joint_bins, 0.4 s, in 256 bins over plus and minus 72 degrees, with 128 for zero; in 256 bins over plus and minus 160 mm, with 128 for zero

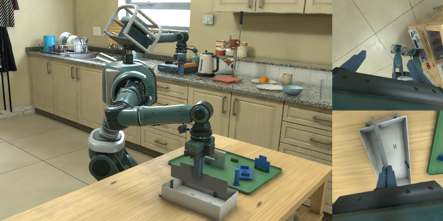R joints 106 101 -94 79 -96 101 17, 275 -672 104, 0 -1 -100, 65 76 -1, 2. L joints 2 121 24 117 129 -95 35, 316 333 270, 0 0 -100, 0 -100 0, 110. Torso joints 355. Base. Camera 90 -1708 599, 7 96 -26, 100 -6 3

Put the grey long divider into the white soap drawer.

127 128 126 128 129 125 128 0 128 128 128 128 128 128 128 255 128 128 128 128
